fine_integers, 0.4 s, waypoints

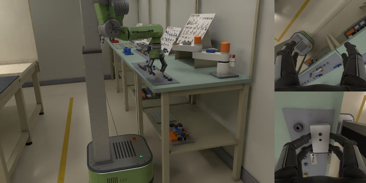R 269 -128 840, 0 0 -100, -100 -6 0, 39, tips 19 -27 146, 18 28 146, -18 28 146, -18 -27 146. L 21 539 992, 0 0 -100, 68 73 0, 126, tips 18 74 147, 18 -74 147, -18 -74 147, -18 74 147. Base. Camera -138 -1568 1196, 18 94 -30, 98 -20 -4
26942,-12775,84026,-22855,21500,30,3939,1875,-2697,14600,1842,2842,14586,-1842,2829,14599,-1842,-2720,14579,2101,53872,99227,11552,29171,-34,12610,1843,7396,14659,1842,-7408,14654,-1842,-7408,14654,-1842,7404,14655,0,0,0

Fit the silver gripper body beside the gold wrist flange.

34233,-2556,92593,-24739,19353,38,2435,1870,-98,13599,1842,-911,12936,-1842,-923,12944,-1842,836,13024,2144,53856,99221,11554,29162,-38,12610,1842,7400,14657,1842,-7409,14653,-1842,-7408,14653,-1842,7408,14653,9,7,-1
